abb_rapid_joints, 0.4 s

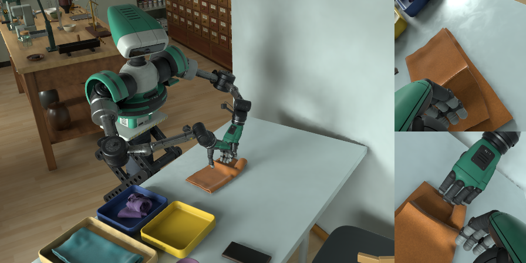R joints 65 38 -64 98 85 -65 -33, 484 -28 104, 0 1 -100, 14 99 1, 48, tips 15 16 124, 21 78 125, 4 78 125, -13 79 121, -27 81 109. L joints 58 48 -59 103 82 -80 -52, 443 151 58, 3 25 -97, 14 96 25, 30, tips 15 -24 124, 21 -69 125, 4 -70 125, -12 -70 122, -28 -72 109. Torso joints 230. Base. Camera 1377 -1274 1075, -55 69 -47, 80 60 -6
T_ROB_R: MoveAbsJ [65.5,37.8,-64.0,97.9,85.1,-65.2,-32.6], vmax, fine, tool0;
T_ROB_R: g_MoveTo 47.5;
T_ROB_R: Set_thumb [14.7,15.6,124.0];
T_ROB_R: Set_index [21.1,78.1,125.2];
T_ROB_R: Set_middle [3.8,78.2,125.4];
T_ROB_R: Set_ring [-12.9,78.7,121.5];
T_ROB_R: Set_little [-27.2,80.7,109.0];
T_ROB_L: MoveAbsJ [57.6,48.2,-59.2,103.3,82.3,-80.5,-51.7], vmax, fine, tool0;
T_ROB_L: g_MoveTo 29.8;
T_ROB_L: Set_thumb [15.0,-24.4,124.2];
T_ROB_L: Set_index [21.1,-68.9,125.2];
T_ROB_L: Set_middle [4.0,-69.5,125.1];
T_ROB_L: Set_ring [-12.4,-70.1,121.7];
T_ROB_L: Set_little [-27.5,-72.1,109.3];
Set_torso [230.1];
Set_base [0.0,0.0,0.0];

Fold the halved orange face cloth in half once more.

T_ROB_R: MoveAbsJ [65.0,38.2,-63.8,97.5,85.4,-65.0,-33.6], vmax, fine, tool0;
T_ROB_R: g_MoveTo 49.1;
T_ROB_R: Set_thumb [14.7,14.3,124.0];
T_ROB_R: Set_index [21.1,78.4,125.2];
T_ROB_R: Set_middle [3.8,78.8,125.4];
T_ROB_R: Set_ring [-12.8,79.2,121.5];
T_ROB_R: Set_little [-27.2,81.5,109.0];
T_ROB_L: MoveAbsJ [55.9,47.7,-60.0,102.0,80.9,-78.5,-53.1], vmax, fine, tool0;
T_ROB_L: g_MoveTo 30.3;
T_ROB_L: Set_thumb [15.2,-24.1,124.1];
T_ROB_L: Set_index [21.1,-69.2,125.1];
T_ROB_L: Set_middle [3.9,-69.2,125.1];
T_ROB_L: Set_ring [-12.5,-70.5,121.7];
T_ROB_L: Set_little [-27.5,-72.5,109.3];
Set_base [0.2,0.0,0.0];
